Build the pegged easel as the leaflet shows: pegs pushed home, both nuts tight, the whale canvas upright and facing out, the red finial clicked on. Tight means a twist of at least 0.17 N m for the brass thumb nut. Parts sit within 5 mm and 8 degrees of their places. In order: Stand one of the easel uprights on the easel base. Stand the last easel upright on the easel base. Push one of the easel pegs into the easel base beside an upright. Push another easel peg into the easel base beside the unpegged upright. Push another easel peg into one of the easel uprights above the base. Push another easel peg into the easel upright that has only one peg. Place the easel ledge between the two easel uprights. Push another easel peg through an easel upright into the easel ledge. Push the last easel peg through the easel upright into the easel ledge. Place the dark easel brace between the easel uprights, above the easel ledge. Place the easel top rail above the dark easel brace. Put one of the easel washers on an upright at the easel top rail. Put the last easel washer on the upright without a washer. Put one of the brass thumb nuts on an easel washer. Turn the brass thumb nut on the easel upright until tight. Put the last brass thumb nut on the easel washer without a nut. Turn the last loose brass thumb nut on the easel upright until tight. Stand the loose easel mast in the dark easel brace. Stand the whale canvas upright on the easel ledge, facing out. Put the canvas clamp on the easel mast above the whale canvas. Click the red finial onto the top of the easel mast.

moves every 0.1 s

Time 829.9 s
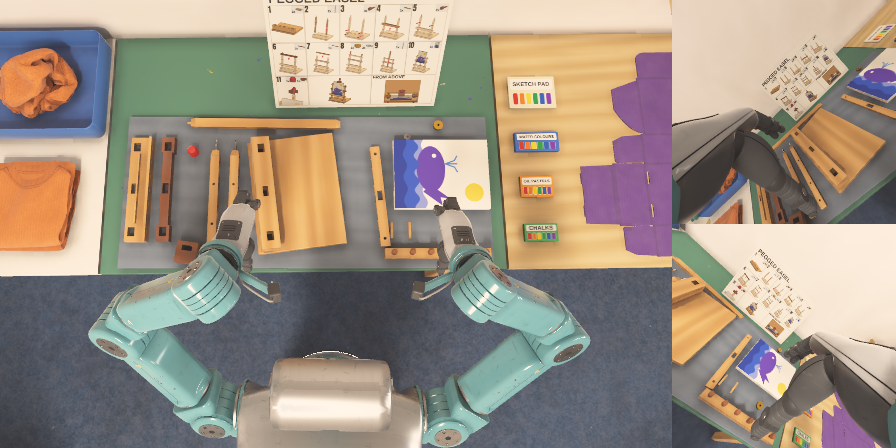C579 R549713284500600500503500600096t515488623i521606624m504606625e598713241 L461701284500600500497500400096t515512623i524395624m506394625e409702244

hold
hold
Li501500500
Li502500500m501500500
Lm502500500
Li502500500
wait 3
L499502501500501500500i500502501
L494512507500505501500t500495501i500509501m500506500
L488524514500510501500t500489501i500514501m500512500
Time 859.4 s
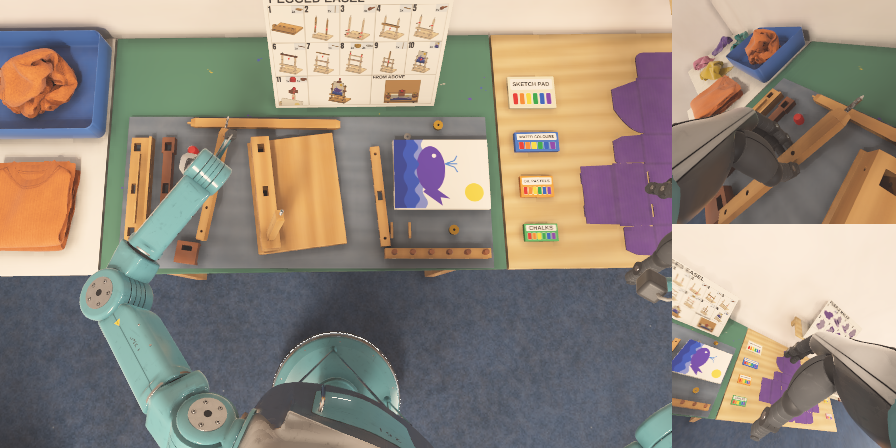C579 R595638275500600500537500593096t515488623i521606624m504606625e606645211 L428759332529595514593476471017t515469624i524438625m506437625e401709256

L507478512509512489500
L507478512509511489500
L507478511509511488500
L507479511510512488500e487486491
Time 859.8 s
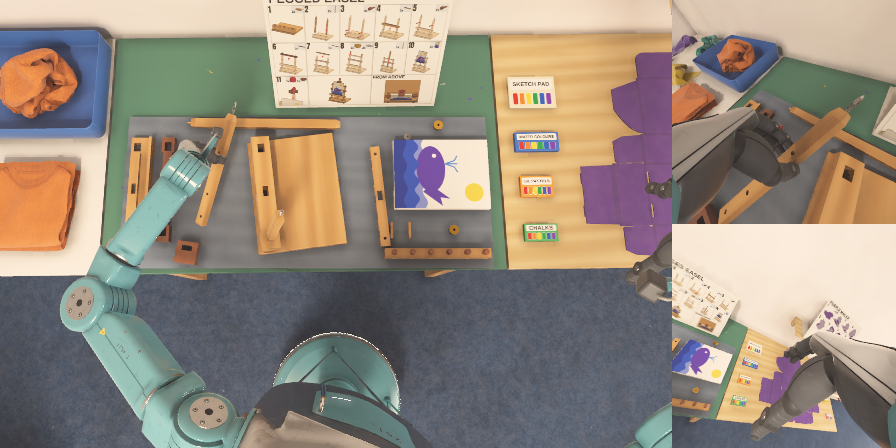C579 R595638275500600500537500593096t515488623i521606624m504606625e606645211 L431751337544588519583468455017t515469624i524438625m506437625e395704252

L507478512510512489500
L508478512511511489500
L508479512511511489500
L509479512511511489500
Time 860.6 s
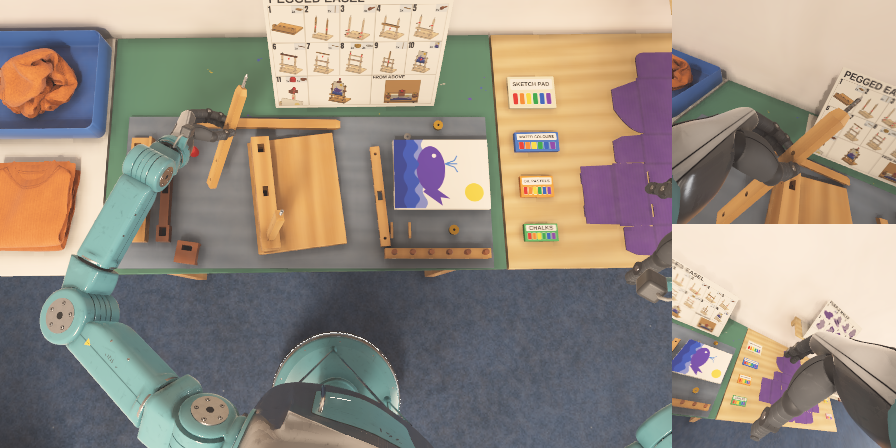C579 R595638275500600500537500593096t515488623i521606624m504606625e606645211 L441731347576560523550467420017t515469625i524438626m506437625e390700248

L513481510512510490500
L515482509513510490500
L517483507513510490500
L520486505513510490500
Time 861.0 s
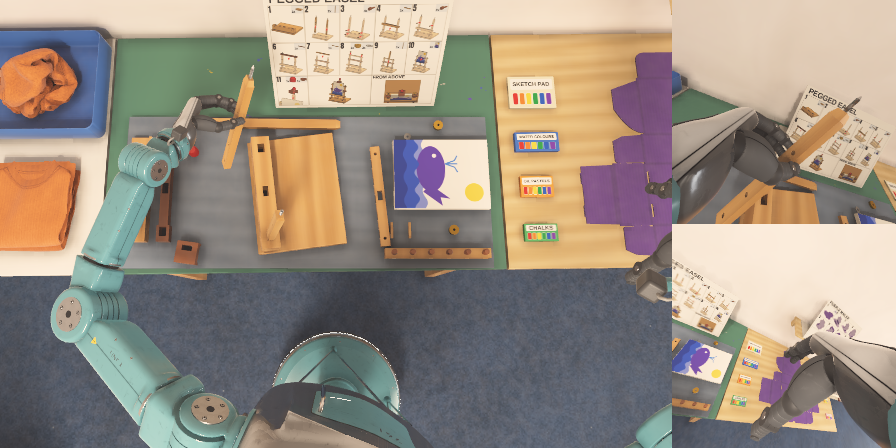C579 R595638275500600500537500593096t515488623i521606624m504606625e606645211 L448723351587544521533477408017t515469625i524437626m506437625e392703248

L522489503513509490500
L523495500514509490500
L523501498514509491500
L519509496513508491500
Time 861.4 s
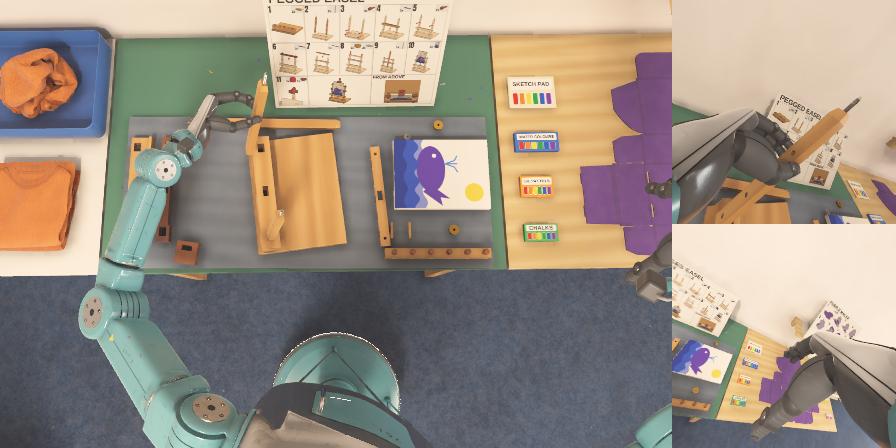C579 R595638275500600500537500593096t515488623i521606624m504606625e606645211 L458721350595528516519492402017t515469625i524437626m506437625e398714249

L514513495512507492500
L507511496508505495500
hold
L501500500501500499500
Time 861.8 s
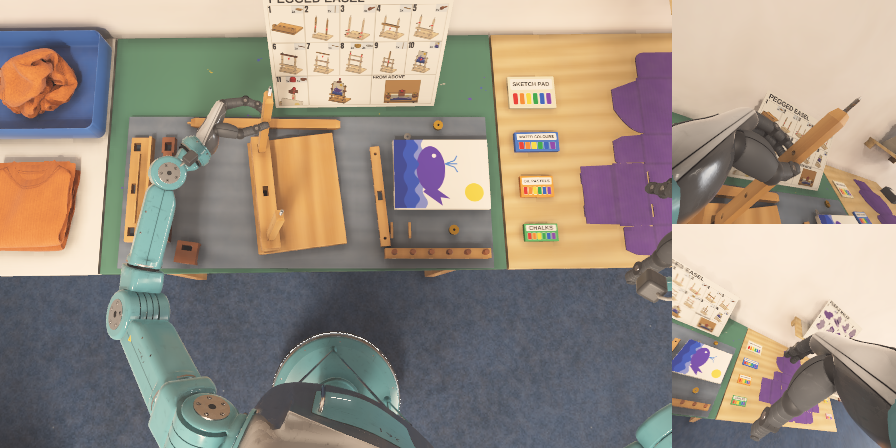C579 R595638275500600500537500593096t515488623i521606624m504606625e606645211 L461724349597521513513500401017t515469625i524437626m506438625e405723248

hold
L500500500
L499501500
L499504500501499501500
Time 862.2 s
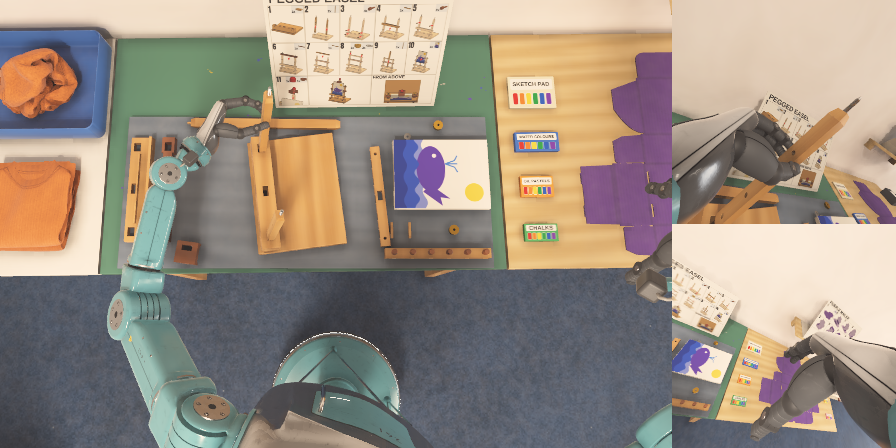C579 R595638275500600500537500593096t515488623i521606624m504606625e606645211 L461725349597520513513501401017t515469625i524437626m506438625e405724248

L499504500
L499502500501500500500
L499503500t501484495
L499506500
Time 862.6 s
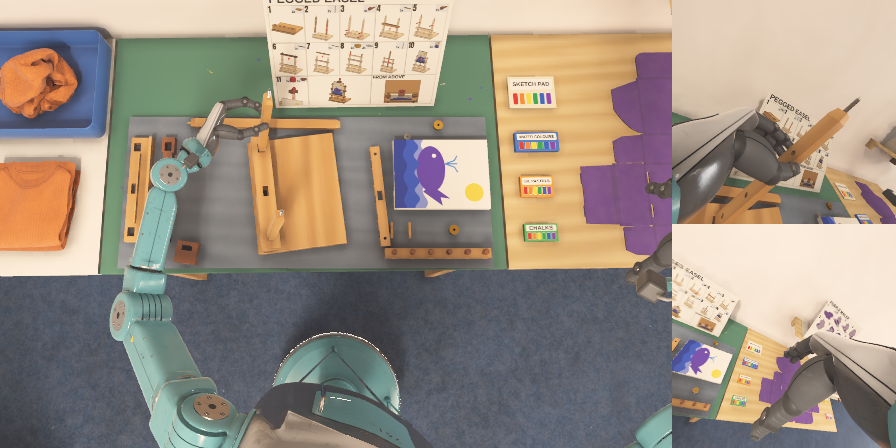C579 R595638275500600500537500593096t515488623i521606624m504606625e606645211 L460726349597520514514502401017t515469625i524437626m506438625e406725247

L499507500
hold
hold
hold
L501500500
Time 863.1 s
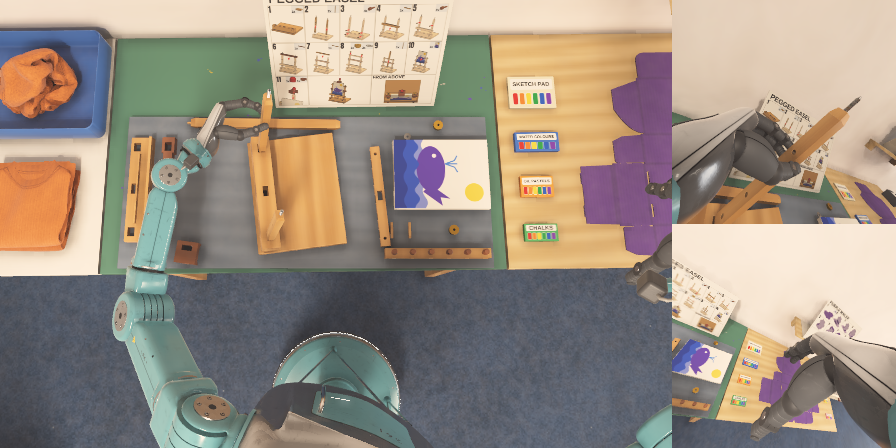C579 R595638275500600500537500593096t515488623i521606624m504606625e606645211 L460726349597520514514502401017t516469625i524437626m506438625e406725247

L501496500e494494501
L501496500
hold
hold
hold
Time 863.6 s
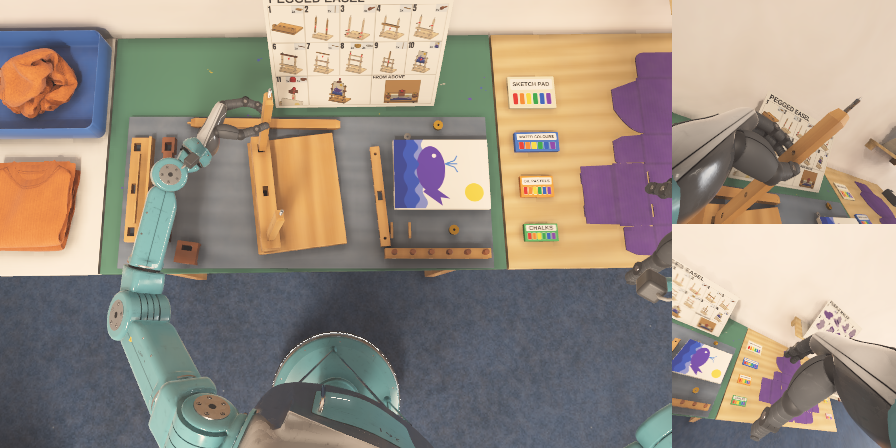C579 R595638275500600500537500593096t515488623i521606624m504606625e606645211 L460725349597520514514502401017t515469625i524437626m506437625e405724247

hold
L499499501500499500500
L499499501499499501500
hold
